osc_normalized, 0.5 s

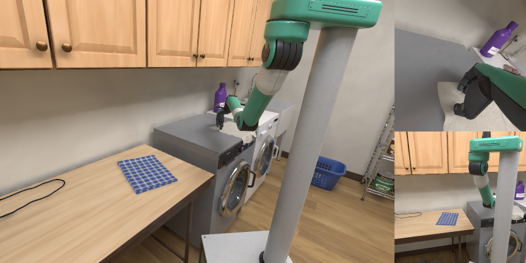R 64 -728 870, 2 0 -100, 0 -100 0, 39, tips 20 29 153, 29 88 154, 6 89 154. Camera 517 780 1393, -17 -92 -35, -99 15 8

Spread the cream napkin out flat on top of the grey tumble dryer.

[0.381, -0.001, 0.003, 0.000, 0.000, 0.000, 0.33, 0.000, 0.000, 0.000, 0.000, 0.000, 0.000, 0.000, 0.000, 0.000]
